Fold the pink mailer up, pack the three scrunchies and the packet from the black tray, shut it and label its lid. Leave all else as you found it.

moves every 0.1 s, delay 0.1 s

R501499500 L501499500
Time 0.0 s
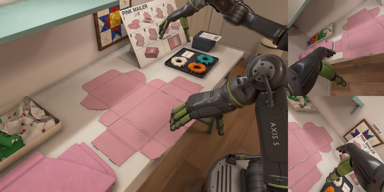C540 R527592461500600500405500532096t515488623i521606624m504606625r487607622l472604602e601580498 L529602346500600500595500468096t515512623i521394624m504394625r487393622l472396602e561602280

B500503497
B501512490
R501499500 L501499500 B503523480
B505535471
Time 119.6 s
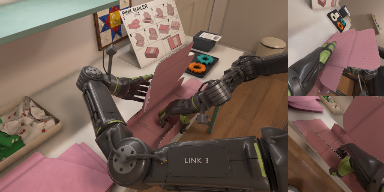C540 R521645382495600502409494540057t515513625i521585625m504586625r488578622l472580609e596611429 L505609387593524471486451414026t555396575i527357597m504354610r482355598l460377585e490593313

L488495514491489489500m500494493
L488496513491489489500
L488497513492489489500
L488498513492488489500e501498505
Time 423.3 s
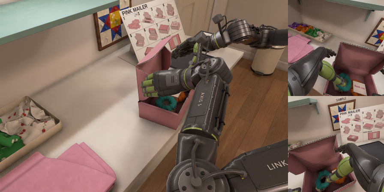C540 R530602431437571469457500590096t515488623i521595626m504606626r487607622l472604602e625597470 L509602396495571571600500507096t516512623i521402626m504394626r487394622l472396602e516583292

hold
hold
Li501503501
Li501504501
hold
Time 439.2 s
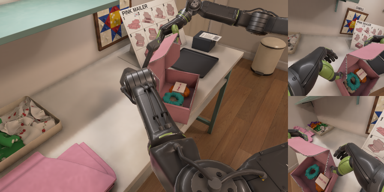C540 R520603461495569428401506513034t515522624i521571625m504572625r488571622l472572609e618581473 L495603399547566559581494441049t515485624i521420626m504422625r488422621l473420610e516570283

R501499496t502520495i499490498m500494498 L506499503t502478496i499512498m500507499
R501499496t502513497 L507498503t500506501i500498500m500499500
R501499496t500487504i500506502m500502502 L507499503t499515503m500496501
R501499495t499481505 L507499504t499519503
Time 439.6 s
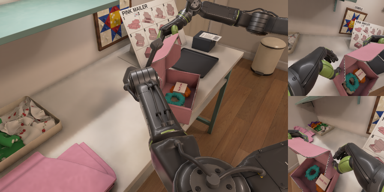C540 R520603460495569428401506513008t516541620i520561623m504566623r488570622l472572609e619582473 L498603400548566559581494441032t515474623i521427625m504426625r488423621l473421610e515570284

R501499495t499482504 L506499505
R500499495t500489501m500501500 L506499505t501505500
R500499496 L506499505t502501500
R500499495 L505499506
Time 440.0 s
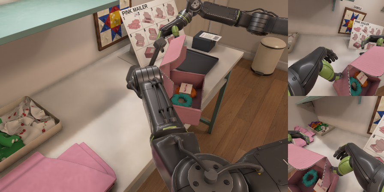C540 R520603458495569428401506513034t514520625i521569626m504569625r488570622l472572609e619582473 L500603402548566559581494441050t513488625i521423625m504423625r488423621l473421610e515569285

R500499495t501500500 L505499506t503498500
R500499495t502502500 L504499506t502497500
R500499495t502504500 L504499506t503495500
R499499495t503505500 L504499506t503494500
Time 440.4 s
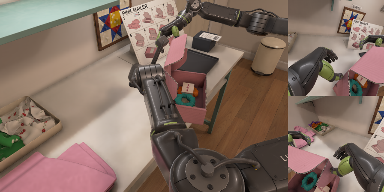C540 R520603457495569428401506512037t513518625i521569626m504569625r488570622l472572609e619582473 L501603405548566558580494441050t513488625i521423625m504423625r488423621l473421610e514569287

R499499495500500500500t504506499 L504500506t504493500
R499499495t505506499 L503500507t506492500
R499500495t507506500 L503500507t507491500
R499500494t508505500 L503500506t509490499
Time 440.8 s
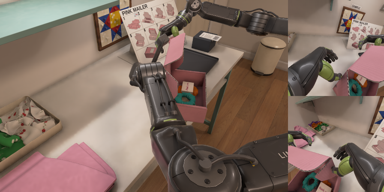C540 R520603456495570428401506512033t511522624i521569626m504569625r488570622l472572609e619582473 L502603406548566558580494441050t510488624i521423625m504423625r488423621l473421610e514569289

Rt508504500 L502499504t508491499
R500499498 Lt506495499
hold
Rt502501500 Lt503499500
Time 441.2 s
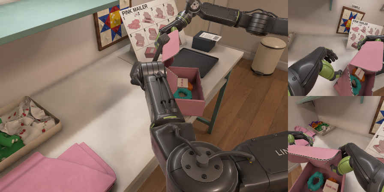C540 R519604455496569428401506512029t517526624i521569626m504570625r488570622l472572609e619582473 L502604408548566558580494441041t517479624i521423625m504423625r488423621l473421610e514569290

Rt501501500 Lt502500500
Rt500499500i500497500m500498500r500498500l500497500 Lt501501501
Rt498502500i500498500m500499500r500494500l500494500 Lt501502501
Rt498503499i500497499r500494500 Lt500502501
Rt499505499m500499499r500498500l501496500
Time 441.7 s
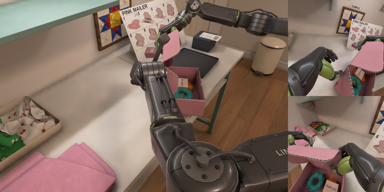C540 R519603455495569428401506512029t516525624i521568626m504569625r487567622l472568609e619582473 L502604408548566559581494441043t517481624i521423625m504423625r488423621l473421610e514569290

Rr500498499 Lt500501500
Rt500504500m500499500 Lt499501500
Rt500503500
Ri500498500r500499500
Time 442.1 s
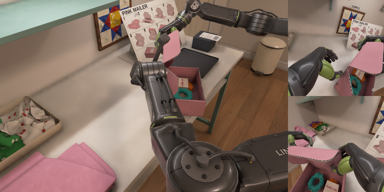C540 R519604455495569428401506512026t515526624i521567625m504568625r487567622l473565609e619582473 L502603408548565559581494441044t516482625i521423625m504423625r488423621l473421610e514569290

Rt500504499m500499500 Lt499501500
Rl500499500 Lt499503500i500498501m500498500r500498500l500498500
Ri500498500r500498499 L498500495500498500500t499504500i500497501m500497500r500497500l500497500e500497498
Re499497501 L494501489501496500500t499503500i500499500m500498500r500498500l500498500
L496503479501492500500t499508500i500493500m500493500r500493500l500493500
Rt501504500i500497500m500499500 L501505469501487501500t500502500i500499500m500499500r500499500l500496500
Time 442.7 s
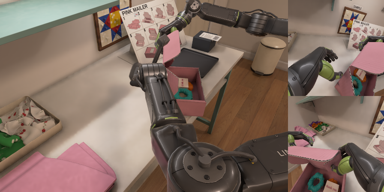C540 R519604455495569428401506512025t515527624i521566625m504567625r487567622l473564609e619582473 L501604407546565560582494443049t515485625i521421626m504421625r488420621l473418610e514569288

L513510462502485501500t500511500i500490500m500490500r500490500l500494499
Ri500497499m500499500l500499500 L526511459502484501500t500502500i500498500m500498500r500498500
Rt501505499i500496499m500498500l500498500 L536513466502483501500t500512500i500488500m500488500r500488500l500492497
Rr501500500 L540514478502483501500t500504500i500497500m500497500r500497500l500497499
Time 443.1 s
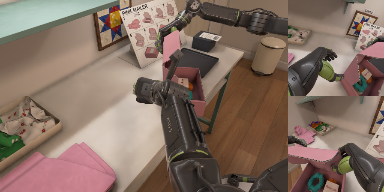C540 R519604455495569428401506512024t515528624i521566626m504567625r487566621l473564609e619582473 L504607394534565569591496459063t515492625i521414626m504414626r488413622l473412609e520573272

Rt501504499i500497499 L544518489502482501500t500512499i500489499m500488499r500489500l499490496
L547521495502482501500t500505499i500495499m500495499r500495500l500496499
Rt501503500i500498500 L545522499503483501500t500511499i500491500m500489500r500491500l500492496e500543531
Rt501502500 L540523502502483500500t500504500i500497500m500498500r500498500l500498499
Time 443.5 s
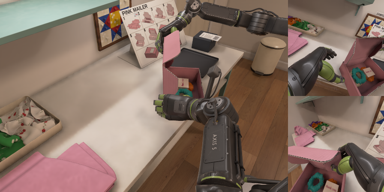C540 R519604455495569428401506512022t515528624i521565625m504566625r488566621l473562609e619582473 L520614385513563577599499484083t515502625i521405626m504404625r487404622l472403606e523586271

L534523507502485500500t500506499i500495499m500494500r500493500l500495497
L529522512501487501500t500502499r500496500
Rt500501500i500499500 L525522517501488501500t500503499i500493498m500495500r500495500l500497498
Rr499501500 L522521521501489500500t500501500i500495499m500499500r500499500l500499500e523541544
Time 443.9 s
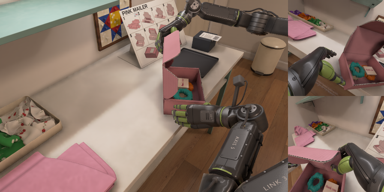C540 R519604455495569428401506512022t516528624i521565626m504566625r488566621l473562609e619582473 L537625387492560580599500510096t515510624i521400626m504396625r487396622l472397603e526606289

L518518521501491500500t500502500i500495499m500498500r500498500l500499500e528537534
Rm499500500 L513513518501493501500m500499500e528531525
L503508513500496500500e522521512
L493504508500498500500e514512501
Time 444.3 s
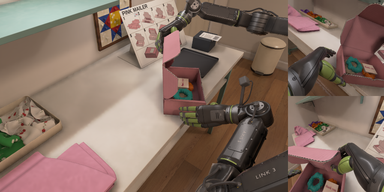C540 R519603455495569428401506512023t515527625i521565626m504566626r487567621l473562609e619581473 L544633396480559579597500524096t515512623i521395624m504394625r487393622l472396602e537622304

R500499498500501500500 L489501503500500500500
R500499497500502500500t500501499 L490500498500501500500
R500499496501504500500 L490499494500502500500
R499499495501505500500m501499500 L488499492499503500500
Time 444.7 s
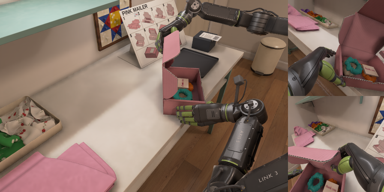C540 R519603455495569428401506513024t515527625i521565626m503566626r487567621l473562609e619581473 L541634399480559578597500525096t515512623i521396625m504394625r487393622l472396602e540624303

R500499496500506500500 L486498490499504500500
R500499496500507500500t501502500 L485498490499504500500t501499500
R500499495500508500500t501503500i499498499 L484498489499504500500
R500498495500508500500 L483499489499505500500
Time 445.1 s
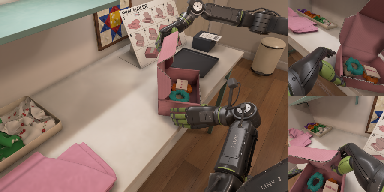C540 R518603454488570429403506522024t515526624i521565626m504566626r487567621l473562609e622581475 L534634395484560578598500520096t515512623i521396625m504394625r487393622l472396602e536620295

R500498495500508500500 L482499490498505499500
R499498495500508500500t501502500 L481499491498504499500
R499499495500509500500i500499500 L481499491499504500500
R500499495500508500500 L482499491499505500500e492481481
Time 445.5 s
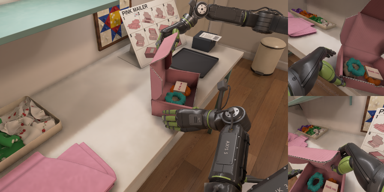C540 R518603452481570431406506532024t515527624i521565626m504566626r487567621l473562609e626581476 L528634392489562578599500514096t515512623i521396625m504394625r487393622l472396602e533613286

R501499495500508500500 L482499491498505500500
R500499495500508500500 L481498492498504500500
R500498495500508500500 L481498494499504500500
R500498495500508500500 L481498494499504500500
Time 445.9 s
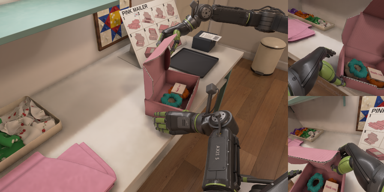C540 R517603451472570434410506544024t515527625i521566626m504566626r487567621l473562609e628580477 L520634388495564577600500507096t515512623i521396625m504394625r487393622l472396602e530606278

R500498495500508500500 L481498494499504500500
R500498495500508500500 L482499496499504500500
R500499496500507500500 L484500497499504500500
R500499497500506500500 L485499497498504501500
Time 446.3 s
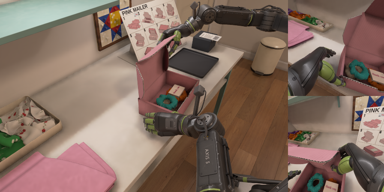C540 R516603449464570438417507556024t515527625i521566626m504566626r487567621l473562609e630579477 L511634386500565576600500500096t515512623i521396625m504394625r487393622l472396602e529600274

R500499497500505500500 L488499498499503501500
R501499497500504501500 L490498498499502500500
R501499497500503501500 L494498498
hold
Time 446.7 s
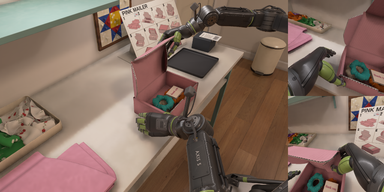C540 R516603448459569441422506562024t515527625i521566626m504566626r487567621l473562609e630579477 L505634385504567574600500495096t515512623i521396625m504394625r487393622l472396602e528597272

hold
hold
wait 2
L502499500
hold
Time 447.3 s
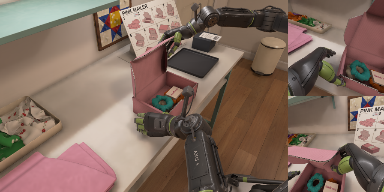C540 R516603448458569441423506563024t515527625i521566626m504566626r487567621l473562609e630580477 L504634385504567574600500495096t515512623i521396625m504394625r487393622l472396602e527597272

hold
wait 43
L501491493e499490494
L500481487499501500500
L494468490498501500500
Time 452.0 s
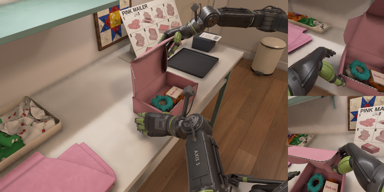C540 R516603448458569441423506563024t515527625i521566626m504566626r487567621l473562609e630579477 L505634385504567574600500495096t515512623i521396625m504394625r487393622l472396602e527595271

L488459499498500500500
L482454507498500500500
L479455513498500500500
L486462518498500501500e484484521
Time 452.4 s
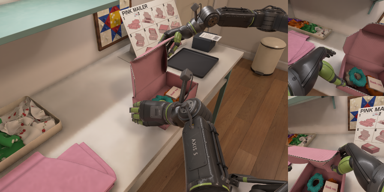C540 R516603448458569441423506563024t515527625i521566626m504566626r487567621l473562609e630579477 L501619382504569573600500494096t515512623i521396625m504394625r487393622l472396602e524586270

Re499497501 L497471521
L503480520
L505486517500500500500
L507493511
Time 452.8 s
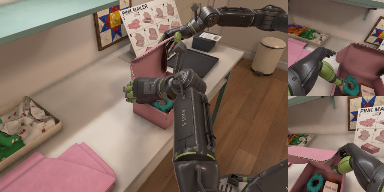C540 R516603448458569441423506563024t515527625i521566626m504566626r487567621l473562609e630579477 L496605390504570571600500494096t515512623i521396625m504394625r487393622l472396602e518582280

L509497505
L508499501
L507500501
L507500502i500498499
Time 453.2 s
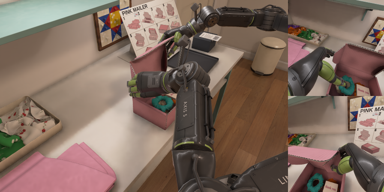C540 R516603448458569441423506563024t515527625i521566626m504566626r487567621l473562609e630579477 L499603394504570571600500494096t515512623i521395625m504394625r487393622l472396602e517582283

L507499502
L507499502
L506499503i500497499
L506499503
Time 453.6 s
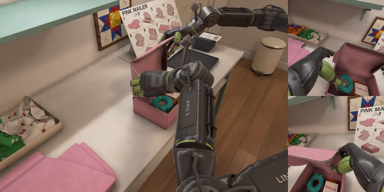C540 R516603448458569441423506563024t515527625i521566626m504566626r487567621l473562609e630579477 L501603395504570571600500494096t515512623i521396625m504394625r487393622l472396602e517583285

L507499504i501496498
L507499504
L506499504
L505499504
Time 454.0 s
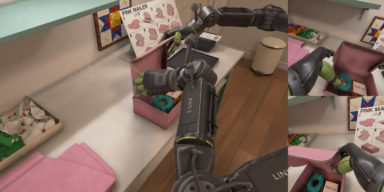C540 R516603448458569441423506563024t515527625i521566626m504566626r487567621l473562609e630579477 L504603397504570571600500495096t515512623i521393624m504394625r487393622l472396602e517583287

L505499504i501498499
L505499504
L504499504t500501500
L504499504
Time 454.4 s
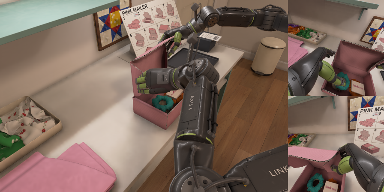C540 R516603448458569441423506563024t515527625i521566626m504566626r487567621l473562609e630579477 L506603399504570571600500495096t515512623i521395624m504394625r487393622l472396602e516584289

L503499504
hold
hold
hold
